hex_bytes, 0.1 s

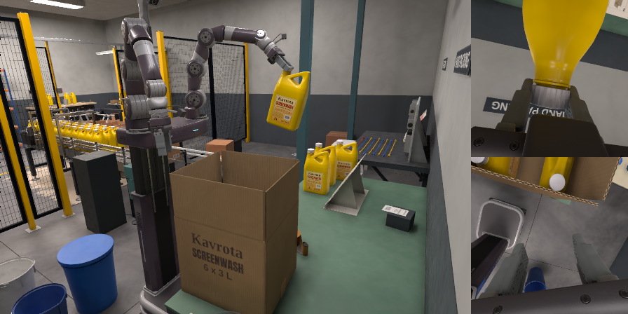R -269 263 989, 8 99 -11, -6 -11 -99, 60. L 268 -19 1458, 62 70 -35, 50 0 87, 44. Base. Camera 806, -1 29 96, 100 3 0

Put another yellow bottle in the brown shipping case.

8048058038008008005B57FE802805800800800A228067CA800
